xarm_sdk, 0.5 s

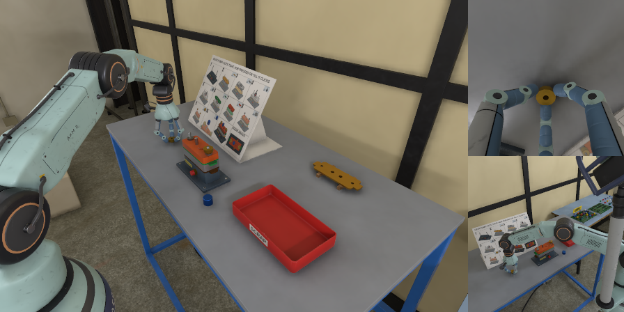R 414 535 18, 0 0 -100, 99 13 0, 27, tips 0 -22 146, 19 10 146, -19 11 146. Base. Camera 185 -496 568, 37 76 -53, 89 -46 -4
arm.set_servo_cartesian([414.1, 535.3, 18.1, -179.9, 0.1, 97.4])
arm.set_gripper_position(164)
arm.move_thumb(0.0, -21.5, 145.8)
arm.move_index(18.5, 10.5, 145.7)
arm.move_middle(-19.5, 10.9, 145.7)
base.move(0.0, 0.0, 0.0)

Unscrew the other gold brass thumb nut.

arm.set_servo_cartesian([414.1, 535.2, 18.3, -179.9, 0.1, 97.5])
arm.set_gripper_position(262)
arm.move_thumb(0.0, -30.2, 146.9)
arm.move_index(25.5, 14.5, 145.7)
arm.move_middle(-25.4, 14.4, 146.5)
base.move(-0.2, -0.1, 0.0)
